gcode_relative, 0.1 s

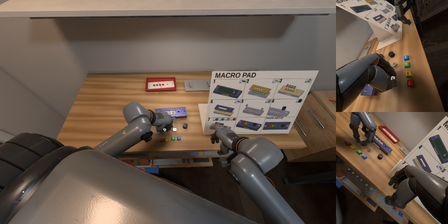R 370 -101 53, -5 -3 -100, 85 52 -5, 31, tips 17 23 123, 26 71 125, 6 71 125, -13 40 67. L 374 149 17, 0 0 -100, -78 62 0, 6, tips 17 -35 123, 25 -59 125, 6 -57 124, -13 -41 59. Head 22 56. Camera 116 26 596, 52 21 -83, 37 -93 0

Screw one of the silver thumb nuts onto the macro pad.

T1 G91 G1 X0.0 Y0.0 Z0.0 A0.0 B0.0 C0.0 S31.2
T2 G91 G1 X0.1 Y0.6 Z5.4 A0.0 B0.0 C0.0 S0.0
T2 M100 (ring) -0.1 -1.0 -1.4
